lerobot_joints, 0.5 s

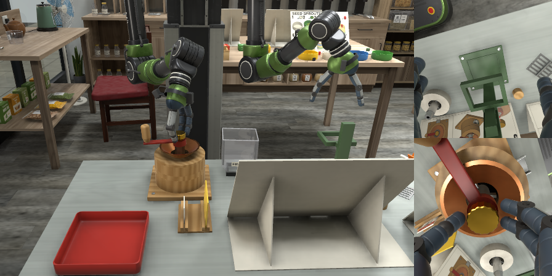R joints -31 1 115 -32 -91 -131, 459 -57 917, -1 1 -100, -90 43 2, 41, tips 0 -30 146, 12 29 147, -12 28 147. L joints 32 -3 133 -23 -96 -152, 365 448 990, 0 0 -100, 36 93 0, 126, tips 0 75 145, 12 -74 147, -12 -74 147. Torso joints 656. Base. Camera 1419 -36 1356, -90 6 -43, 6 100 1
{"right_j1.pos": -31.1, "right_j2.pos": 1.1, "right_j3.pos": 115.2, "right_j4.pos": -31.5, "right_j5.pos": -91.4, "right_j6.pos": -131.2, "right_grip.pos": 32, "right_thumb_x.pos": 0.0, "right_thumb_y.pos": -29.7, "right_thumb_z.pos": 145.6, "right_index_x.pos": 11.5, "right_index_y.pos": 28.6, "right_index_z.pos": 147.3, "right_middle_x.pos": -11.5, "right_middle_y.pos": 27.9, "right_middle_z.pos": 147.0, "left_j1.pos": 31.7, "left_j2.pos": -3.1, "left_j3.pos": 133.2, "left_j4.pos": -23.2, "left_j5.pos": -95.9, "left_j6.pos": -152.2, "left_grip.pos": 100, "left_thumb_x.pos": 0.0, "left_thumb_y.pos": 75.2, "left_thumb_z.pos": 145.4, "left_index_x.pos": 11.5, "left_index_y.pos": -74.1, "left_index_z.pos": 146.5, "left_middle_x.pos": -11.5, "left_middle_y.pos": -74.1, "left_middle_z.pos": 146.5, "t1.pos": 656.3, "forward.pos": 0.0, "left.pos": 0.0, "turn_left.pos": 0.0}

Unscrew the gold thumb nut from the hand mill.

{"right_j1.pos": -32.5, "right_j2.pos": 3.3, "right_j3.pos": 112.7, "right_j4.pos": -37.7, "right_j5.pos": -99.0, "right_j6.pos": -119.7, "right_grip.pos": 33, "right_thumb_x.pos": 0.0, "right_thumb_y.pos": -30.3, "right_thumb_z.pos": 145.5, "right_index_x.pos": 11.5, "right_index_y.pos": 28.7, "right_index_z.pos": 147.2, "right_middle_x.pos": -11.5, "right_middle_y.pos": 28.1, "right_middle_z.pos": 146.9, "left_j1.pos": 31.8, "left_j2.pos": -3.1, "left_j3.pos": 133.3, "left_j4.pos": -23.2, "left_j5.pos": -95.9, "left_j6.pos": -152.2, "left_grip.pos": 100, "left_thumb_x.pos": 0.0, "left_thumb_y.pos": 75.2, "left_thumb_z.pos": 145.4, "left_index_x.pos": 11.5, "left_index_y.pos": -74.1, "left_index_z.pos": 146.5, "left_middle_x.pos": -11.5, "left_middle_y.pos": -74.1, "left_middle_z.pos": 146.5, "t1.pos": 656.4, "forward.pos": 0.0, "left.pos": 0.0, "turn_left.pos": 0.0}
